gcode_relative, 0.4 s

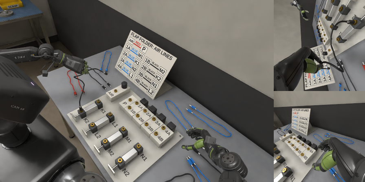R 468 -332 158, -11 67 -73, 99 17 1, 60, tips 15 10 125, 21 84 125, 4 85 125, -12 85 122, -28 87 110. L 463 304 192, 68 7 -73, -10 99 0, 0, tips 15 -40 125, 16 -54 126, 6 -45 63, -10 -43 56, -22 -41 51. Base. Camera 15 -362 826, 58 40 -71, 61 -79 6

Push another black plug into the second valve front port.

T1 G91 G1 X0.0 Y0.0 Z0.0 A0.0 B0.0 C0.0 S59.9
T2 G91 G1 X-18.3 Y15.8 Z-38.5 A0.0 B0.2 C15.3 S0.0
